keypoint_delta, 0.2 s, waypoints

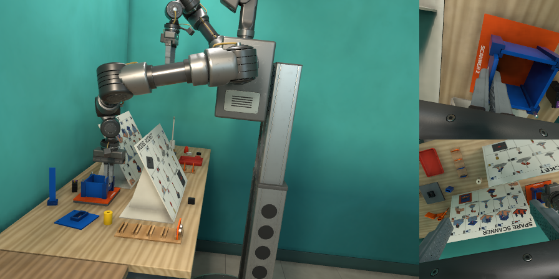R -173 3 1422, 0 100 0, -4 0 -100, 110. L -344 467 1161, 0 100 0, -100 0 4, 4. Base. Camera 546, 2 23 97, 99 -10 0

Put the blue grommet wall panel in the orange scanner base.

R500500500 L500505499506500500497500500 B500500500
